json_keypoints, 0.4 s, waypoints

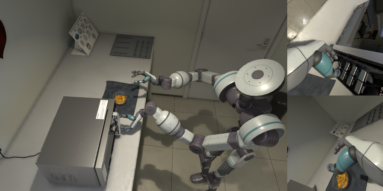R 646 -535 211, 98 9 -17, 9 -100 0, 89, tips 33 25 153, 30 96 155, 6 172 141. L 815 -241 94, 93 -37 -8, -15 -56 82, 42, tips 21 -27 153, 34 -89 155, 9 -89 155. Base. Camera 858 754 1439, -15 -66 -73, -98 20 2
{"right": {"points": [528.4, -545.5, 231.5, 641.5, -481.2, 211.0, 650.9, -589.4, 210.7], "thumb": [33.2, 25.3, 152.8], "index": [30.3, 96.3, 154.6], "middle": [5.9, 172.3, 140.6]}, "left": {"points": [704.2, -196.9, 103.7, 810.5, -258.7, 119.8, 820.1, -224.1, 68.8], "thumb": [21.1, -26.5, 153.5], "index": [33.8, -89.0, 154.6], "middle": [9.0, -89.3, 154.6]}, "base": [0.0, 0.0, 0.000]}

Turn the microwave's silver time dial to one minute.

{"right": {"points": [528.5, -545.6, 231.5, 641.5, -481.2, 211.0, 650.9, -589.5, 210.7], "thumb": [33.6, 25.2, 152.8], "index": [30.9, 97.0, 154.5]}, "left": {"points": [704.5, -197.5, 104.3, 811.7, -256.2, 116.0, 819.6, -227.5, 73.9], "thumb": [21.1, -32.5, 153.5], "index": [33.8, -83.8, 154.6], "middle": [9.0, -84.8, 154.6]}, "base": [0.1, 0.1, 0.000]}
